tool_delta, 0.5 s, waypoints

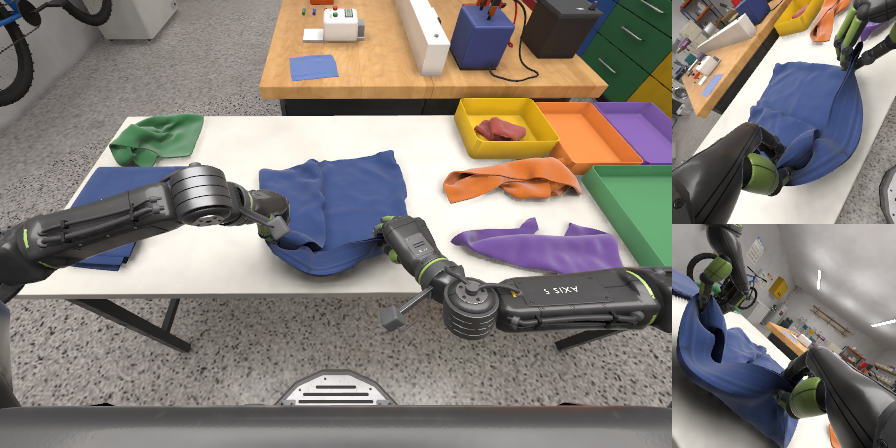R 92 489 301, -21 84 50, -33 -54 77, 0, tips 17 43 123, 21 58 126, 4 55 125, -13 50 122, -27 53 109. L -122 484 308, -5 99 -9, -44 -10 -89, 0, tips 17 -42 123, 21 -58 125, 4 -55 124, -13 -52 122, -28 -55 109. Base. Head 0 55. Camera 599, 0 82 57, 100 0 0

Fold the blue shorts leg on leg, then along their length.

R498578467505504494500t500508497i499491497m500497499r500500500 L474482485509500502500t500490496i499508497m500501499r500500500l500500500
